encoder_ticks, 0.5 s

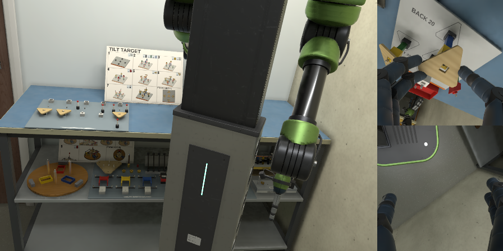R joints 0 -47 123 0 -104 0, 129 -220 758, 21 0 -98, 98 0 21, 126, tips 0 -75 146, 12 74 147, -12 74 147. L joints 9 56 40 32 -84 142, 737 258 993, -31 -15 -94, 80 -58 -17, 47, tips 0 34 145, 12 -34 146, -12 -26 147. Torso joints 653. Base. Camera -960 -184 1509, 86 28 -42, 36 -92 12
2046,1508,3447,2048,870,2048,126,0,-75,146,12,74,147,-12,74,147,2155,2684,2508,2411,1092,3668,47,0,34,145,12,-34,146,-12,-26,147,653,0,0,2048

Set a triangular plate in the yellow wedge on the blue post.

2047,1508,3447,2048,870,2047,126,0,-75,146,12,74,147,-12,74,147,2155,2672,2511,2411,1101,3660,33,0,28,144,12,-29,146,-12,-20,145,653,0,0,2048
